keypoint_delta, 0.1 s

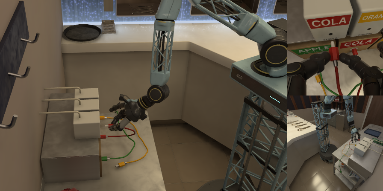R -97 1040 1275, -71 71 4, 7 1 100, 15, tips 0 -21 175, 30 94 177, 0 18 177, -30 94 176. Base. Camera 2105, 2 56 83, 100 -4 0

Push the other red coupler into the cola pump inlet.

R500500500501500515499500485t500510497i500500500m500486494r500500500 B500500500
